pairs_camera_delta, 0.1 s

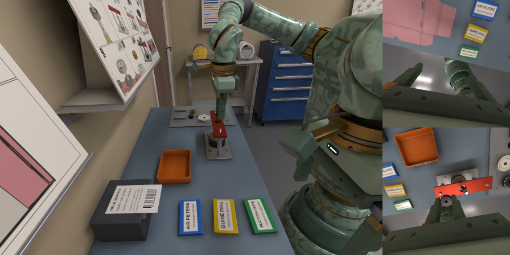R 91 -48 573, 3 85 53, -3 -53 85, 25. L 194 114 268, 5 85 53, -1 -53 85, 110. Base. Camera 434, -4 -85 -53

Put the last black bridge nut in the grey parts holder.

R: position x=-2 y=-36 z=+45 rotation rx=+0.5 ry=+12.6 rz=+7.2 grip=-10 | L: position x=+0 y=-1 z=+0 rotation rx=-0.1 ry=+0.0 rz=+0.0 | base forward=+0 left=+0 turn_left=+0.0
